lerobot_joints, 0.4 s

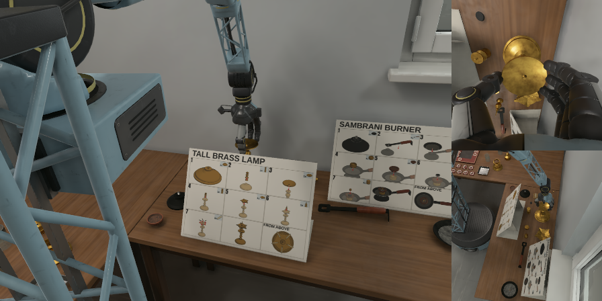R joints 12 78 5 72 -12 26 6, 837 -117 177, 8 -1 -100, 99 -11 8, 84, tips 0 -58 176, 30 40 178, 0 49 178, -30 40 178. Torso joints 870. Camera -279 -336 805, 83 23 -50, 22 -97 -7
{"j1.pos": 11.8, "j2.pos": 78.1, "j3.pos": 5.4, "j4.pos": 72.2, "j5.pos": -12.2, "j6.pos": 25.7, "j7.pos": 6.0, "grip.pos": 55, "thumb_x.pos": 0.0, "thumb_y.pos": -58.3, "thumb_z.pos": 175.7, "index_x.pos": 30.3, "index_y.pos": 40.3, "index_z.pos": 178.1, "middle_x.pos": 0.0, "middle_y.pos": 49.2, "middle_z.pos": 177.8, "ring_x.pos": -30.3, "ring_y.pos": 39.9, "ring_z.pos": 178.3, "t1.pos": 869.6}

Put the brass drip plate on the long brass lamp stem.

{"j1.pos": 11.8, "j2.pos": 78.2, "j3.pos": 5.4, "j4.pos": 72.0, "j5.pos": -12.2, "j6.pos": 25.9, "j7.pos": 6.0, "grip.pos": 81, "thumb_x.pos": 0.0, "thumb_y.pos": -79.4, "thumb_z.pos": 180.1, "index_x.pos": 30.3, "index_y.pos": 95.2, "index_z.pos": 175.5, "middle_x.pos": 0.0, "middle_y.pos": 77.7, "middle_z.pos": 181.0, "ring_x.pos": -30.3, "ring_y.pos": 98.7, "ring_z.pos": 173.5, "t1.pos": 869.6}
